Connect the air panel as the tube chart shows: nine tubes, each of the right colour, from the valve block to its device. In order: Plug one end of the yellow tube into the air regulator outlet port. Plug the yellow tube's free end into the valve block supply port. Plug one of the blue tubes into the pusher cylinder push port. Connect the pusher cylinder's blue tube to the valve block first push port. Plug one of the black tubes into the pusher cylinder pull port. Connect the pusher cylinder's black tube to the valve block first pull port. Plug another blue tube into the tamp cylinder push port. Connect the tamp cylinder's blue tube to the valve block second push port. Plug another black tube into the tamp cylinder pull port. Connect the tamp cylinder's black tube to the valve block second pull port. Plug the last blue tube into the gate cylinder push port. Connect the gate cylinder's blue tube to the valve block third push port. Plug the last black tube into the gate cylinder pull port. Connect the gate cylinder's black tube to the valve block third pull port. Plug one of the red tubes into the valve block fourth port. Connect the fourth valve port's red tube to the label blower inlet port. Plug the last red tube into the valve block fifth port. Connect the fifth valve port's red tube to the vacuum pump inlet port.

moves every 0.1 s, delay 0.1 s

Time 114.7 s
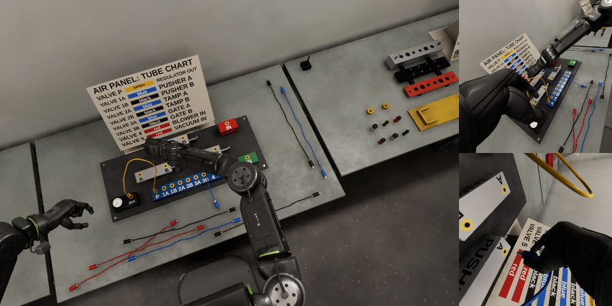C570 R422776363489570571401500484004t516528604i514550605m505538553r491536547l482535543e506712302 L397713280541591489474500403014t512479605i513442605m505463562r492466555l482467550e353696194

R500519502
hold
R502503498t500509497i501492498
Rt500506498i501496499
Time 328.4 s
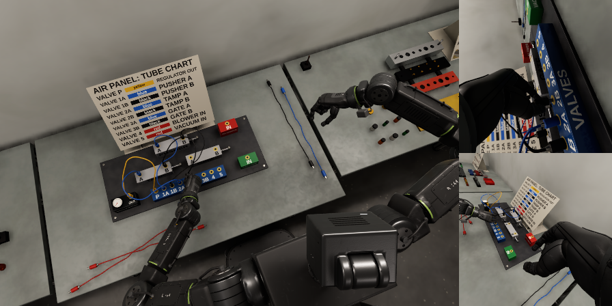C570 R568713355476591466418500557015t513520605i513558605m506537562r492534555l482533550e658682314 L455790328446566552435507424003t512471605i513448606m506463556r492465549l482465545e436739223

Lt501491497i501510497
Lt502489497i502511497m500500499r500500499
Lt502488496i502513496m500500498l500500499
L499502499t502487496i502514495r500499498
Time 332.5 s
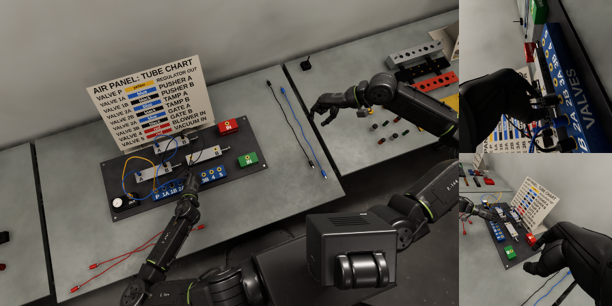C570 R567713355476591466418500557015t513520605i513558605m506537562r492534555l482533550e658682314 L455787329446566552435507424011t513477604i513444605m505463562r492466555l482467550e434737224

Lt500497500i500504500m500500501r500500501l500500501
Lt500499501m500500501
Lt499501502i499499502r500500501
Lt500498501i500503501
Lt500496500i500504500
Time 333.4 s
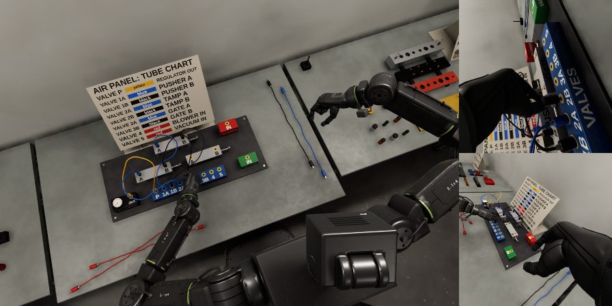C570 R567713355476591466418500557015t513520605i513558605m506537562r492534555l482533550e658682314 L455786329446566552435507424000t513468605i514454606m505463563r492466556l482467551e434737224

L499502499t500493499i501507498
L499504499t500492499
L499506498t501488496i502512496m500500499r500500499l500500499
L499507498t502478491i504521491m500500497r500500497l500500498
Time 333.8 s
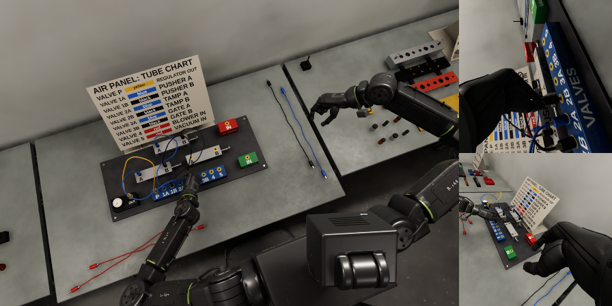C570 R568713355476591466418500557015t513520605i513558605m506537562r492534555l482533550e658682314 L454787329446566552435507424000t512466606i514455606m505463563r492466556l482467551e434737224

L499507498t504469486i506530484
L499507498m500500497l501500498
L499508498i506527485m500500497r500500498l501500498
L499507497r500500498
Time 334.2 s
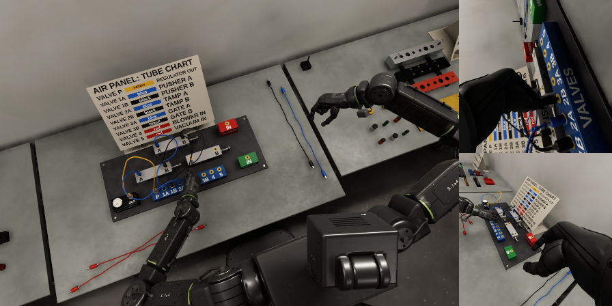C570 R568713355476591466418500557015t513520605i513558605m506537562r492534555l482533550e658682314 L454788329446566553435508424000t510465605i514457605m505463559r492466553l482467548e435738223

L499508497m500500497r500500498l500500498
L498508498r500500498l500500498
Lm500500498r500500498
L498506499m500500498r500500498l500500498
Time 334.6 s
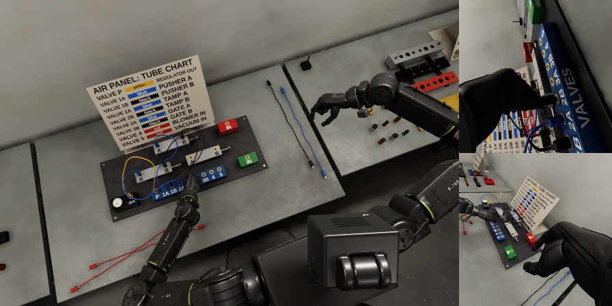C570 R568713355476591466418500557015t513520605i513558605m506537562r492534555l482533550e658682315 L454789329446566553435508424000t510464605i514457605m505463556r492466551l482467546e435738223

Lm500500498r500500498
Lm500500498r500499498l500499498
Lm500500498
Lm500499498
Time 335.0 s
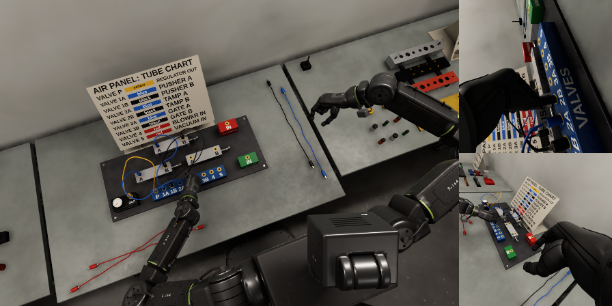C570 R568713355476591466418500557015t513520605i513558605m506537562r492534555l482533550e658682314 L454789329446566553435508424000t510464605i514457605m505463554r492466548l482466544e435738223

L499502499r499499499l500499499
L500497500
L501495500t506474488i505525487m500500501r500499500
Lt504486494i502513494m500501504r500501502l500500501
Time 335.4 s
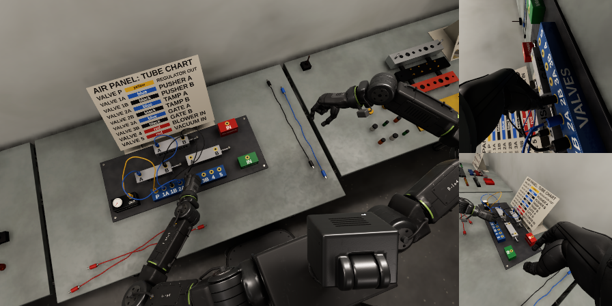C570 R568713355476591466418500557015t513520605i513558605m506537562r492534555l482533550e658682314 L454789329446566552435507424000t510464605i514457605m505462553r491465547l482465543e435738223

Lt503501498i500499499m500501507r500501505l501502505
Lt502506499i498493500m500502507r500501507l500502504
Lt500506499i494492500m500501506l500501503
Lt500506499i496493499l500500501
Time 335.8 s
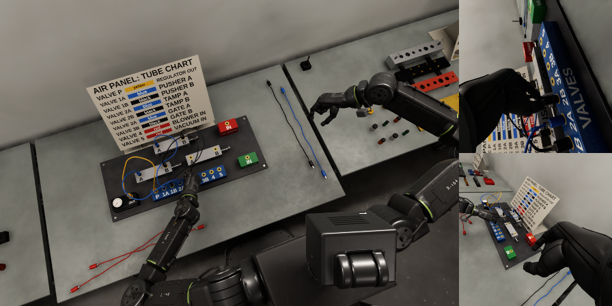C570 R567713355476591466418500557015t513520605i513558605m506537562r492534555l482533550e658683314 L454788329446566552435508424000t513469604i515452605m505464561r492466554l482467547e435738223

Lt500503500i498497500r500500502l500500501
Lt500501500i499500500l500500501
L504494496t500505500i500495500l500500501
L511484489t500507500i500493500l500500501
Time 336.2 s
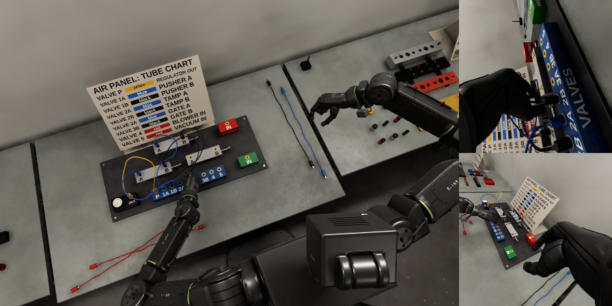C570 R567713355476591466418500557015t513520605i513558605m506537562r492534555l482533550e658682314 L454788329446566552435507424003t513472604i513449605m505464562r492466555l482467548e435738223

L518469483497501497500l500500501
L521456479492501492500
L519447481486501486500l501500501
L513443486480501481500
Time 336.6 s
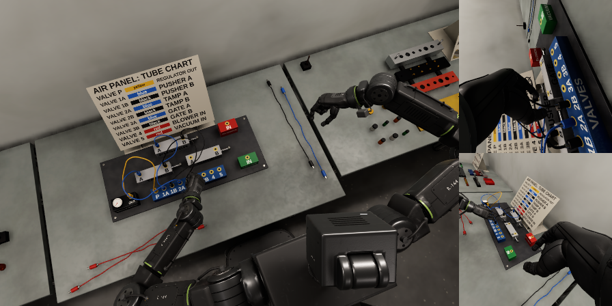C570 R568713355476591466418500557015t513520605i513558605m506537562r492534555l482533550e658682314 L461776323451573548435507424013t513479604i513442605m505464562r492466556l482467549e430729222

L507442492477502478500
L503441496475502477500l500500501
L501441498476502477500
L500441499478501479500
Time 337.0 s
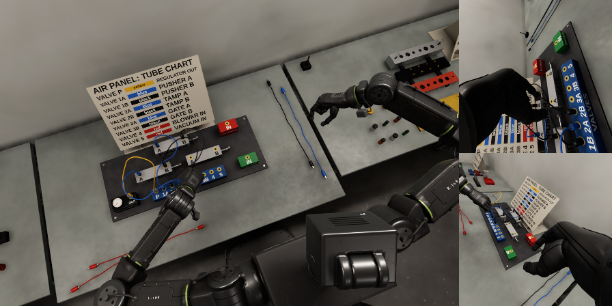C570 R567713355476591466418500557015t513520605i513558605m506537562r492534555l482533550e658682314 L463760321469591529436502424014t513479604i513442605m505464562r492466556l482467550e425717226

L501451500484501483500
L501468500490501489500
hold
hold
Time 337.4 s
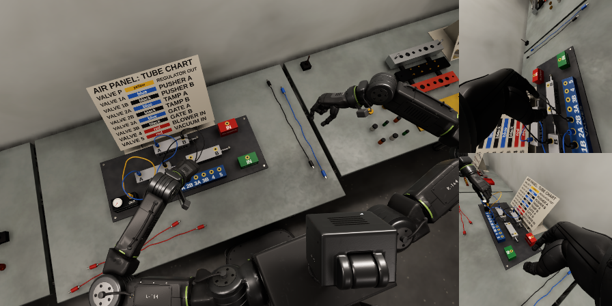C570 R567713355476591466418500557015t513520605i513558605m506537562r492534555l482533550e658682314 L464745320487598511435500424014t513479604i513442605m505464562r492466556l482467550e423712232

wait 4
L501500499
hold
hold
B500498497
B500494487
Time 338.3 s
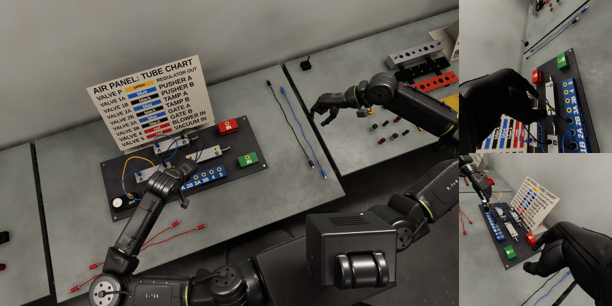C570 R567713355476591466418500557015t513520605i513558605m506537562r492534555l482533550e658682314 L464745320487599511435500424014t513479604i513442605m505464562r492466556l482467550e423712233

B501488472
B501481457
B501475444
L505499500 B500470434
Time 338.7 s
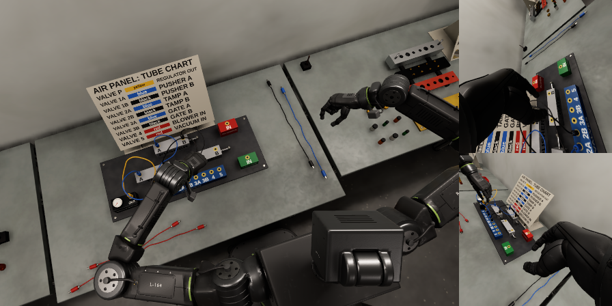C570 R579713355474591468422500563015t513520605i513558605m506537562r492534555l482533550e667682309 L473745328488599512430500429014t513479604i513442605m505464562r492466556l482467550e427712243

B501467427
B501465423
B500465423
B500466425
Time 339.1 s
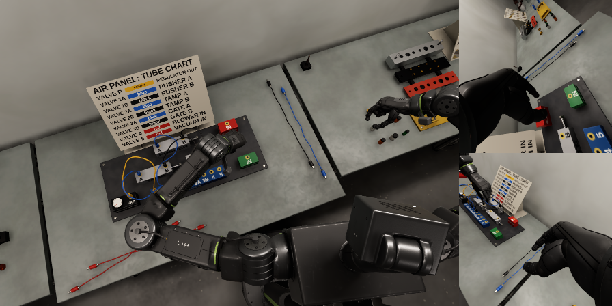C570 R621713351467591474438500579015t513520605i513558605m506537562r492534555l482533550e698683282 L511745348491599514415500447014t513479604i513442605m505464562r492466556l482467550e449712279

B500469431
B501473440
B500479452
B501485465
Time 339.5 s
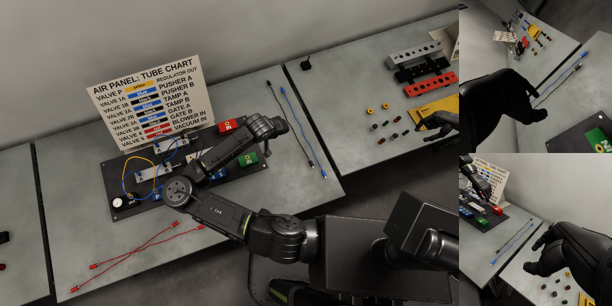C570 R653713340462591481454499589015t513520605i513558605m506537562r492534555l482533550e714683260 L545745358493599516407500463014t513479604i513442605m505464562r492466556l482467550e469712300

B500492481
hold
hold
hold
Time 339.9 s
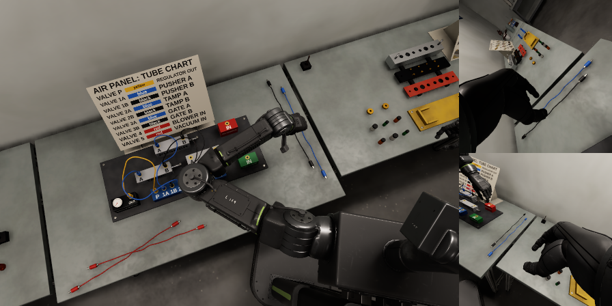C570 R660713336461591483459500591015t513520605i513558605m506537562r492534555l482533550e717682255 L553745359494599516405500468014t513479604i513442605m505464562r492466556l482467550e473712304

hold
hold
hold
hold
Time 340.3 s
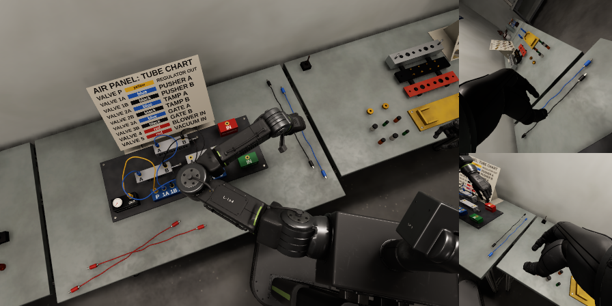C570 R660713337462591483458500591015t513520605i513558605m506537562r492534555l482533550e717682255 L553745359494599516405500468014t513479604i513442605m505464562r492466556l482467550e473712304

hold
hold
L507511498
L516524497499500499500
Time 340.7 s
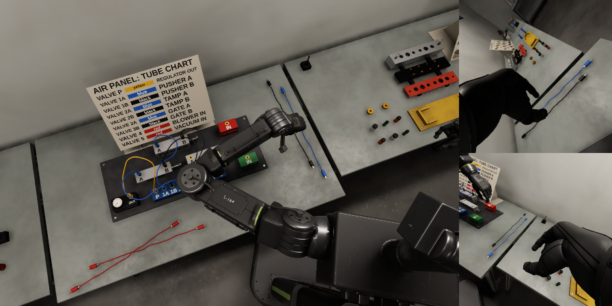C570 R660713337462591483458500591015t513520605i513558605m506537562r492534555l482533550e717682255 L553745359494599516405500468014t513479604i513442605m505464562r492466556l482467550e473712304

L529537496493500497500
L537542495486499494500
L541544494478499491500
L541543494473500489500
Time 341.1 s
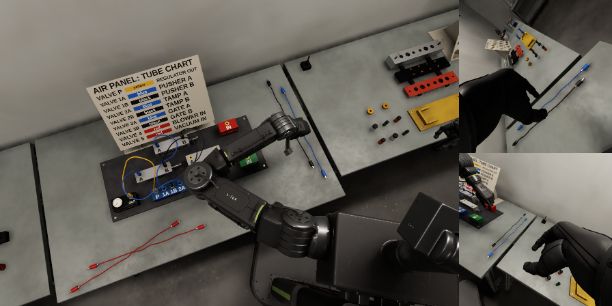C570 R660713337462591483458500591015t513520605i513558605m506537562r492534555l482533550e717682256 L561755358497600509405500468014t513479604i513442605m505464562r492466556l482467550e478720308

L539541495471500488500
L537540495470500488500
L536540495470500487500
L535541494470500487500
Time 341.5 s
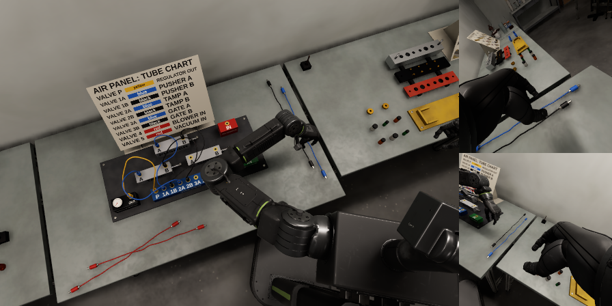C570 R660713337462591483458500591015t513520605i513558605m506537562r492534555l482533550e717682255 L576771355511595472406501467014t513479604i513442605m505464562r492466556l482467550e493734315

L535543494471500487500
L533544493473500489500
L527543492479500491500
L519538491485500494500
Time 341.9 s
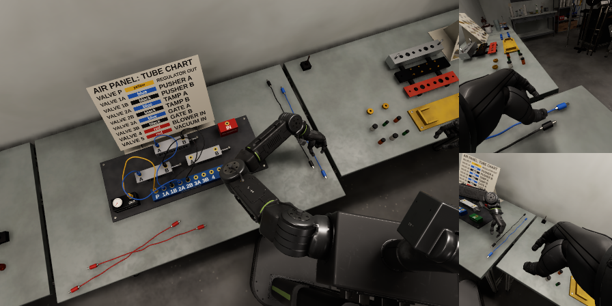C570 R660713337462591483458500591015t513520605i513558605m506537562r492534555l482533550e717683255 L588785352523578442406503467014t513479604i513442605m505464562r492466556l482467550e509745317

L510526493492500497500
hold
hold
L499500499
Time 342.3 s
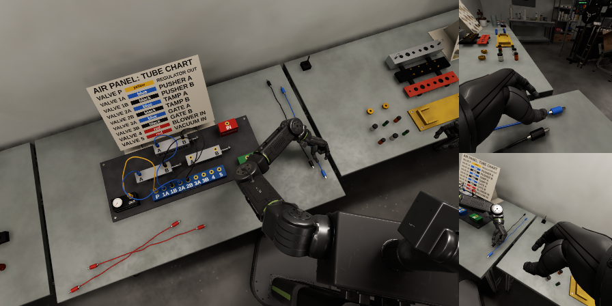C570 R660713337462591483458500591015t513520605i513558605m506537562r492534555l482533550e717683255 L592794350526570434406503467014t513479604i513442605m505464562r492466556l482467550e514748316

hold
hold
L504504489
L508509478
L510516471501499500500
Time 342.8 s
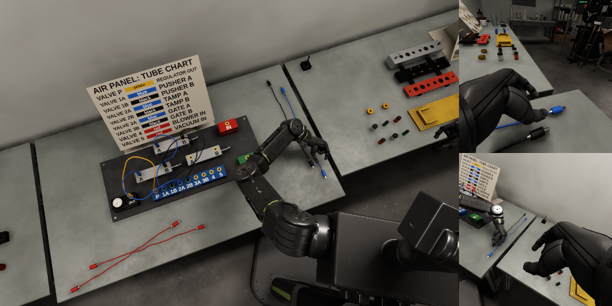C570 R660713337462591483458500591015t513520605i513558605m506537562r492534555l482533550e717683255 L592794350526571434406503467014t513479604i513442605m505464562r492466556l482467550e514748316

L510519471
L507522479
L505522486
L502520493
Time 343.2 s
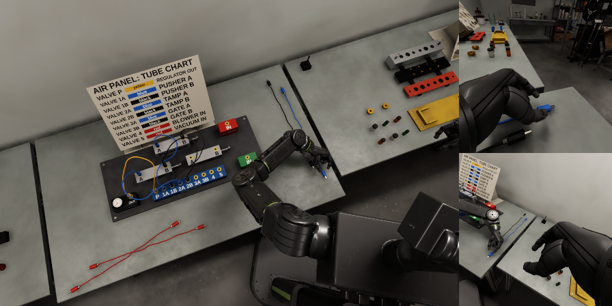C570 R660713336462591483458500591015t513520605i513558605m506537562r492534555l482533550e717683255 L596801340526571435406503466014t513479604i513442605m505464562r492466556l482467550e513753310

L500515497
L499509498
hold
hold
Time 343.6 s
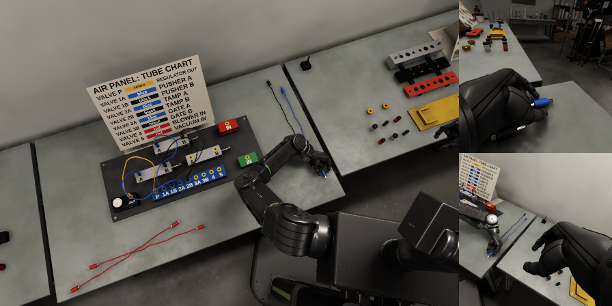C570 R660713337462591483458500591015t513520605i513558605m506537562r492534555l482533550e717682255 L597806339526571435406503466013t515479604i513442605m505464562r492466556l482467550e515754310

Lt498499500i500502500
Lt498497500i500504500
hold
Li500505500
Lt498497500i500505500
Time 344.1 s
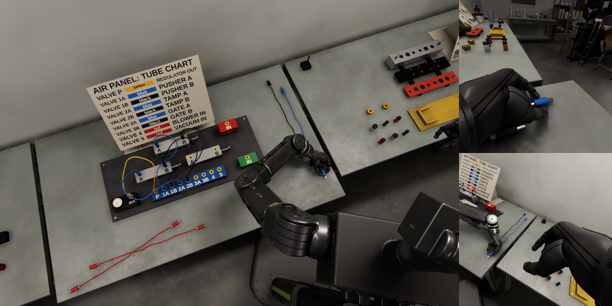C570 R660713336462591483458500591015t513520605i513558605m506537562r492534555l482533550e717682255 L597806339526571435406503466010t515477604i513445606m505464562r492466556l482467550e515754310

Lt498497500i500505500
Lt498497500i500506499
Lt498496500i500507499
Li500507499
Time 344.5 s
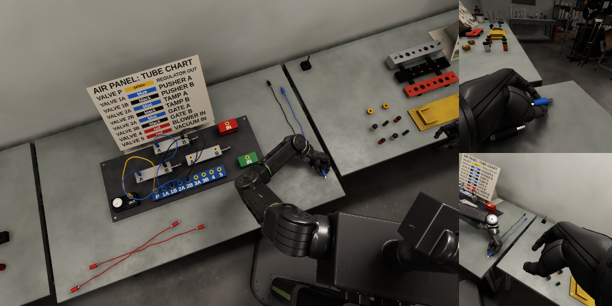C570 R660713336462591483458500591015t513520605i513558605m506537562r492534555l482533550e717682255 L597806339527571435406504466005t515475604i513449606m505464562r492466556l482467550e515754310

Lt498498499i500503499
Lt498493498i501508497m500500499r500500499l500500499
Lt499487496i502513495m500500497r500500497l500500498
Lt499485495i502514494l501500498
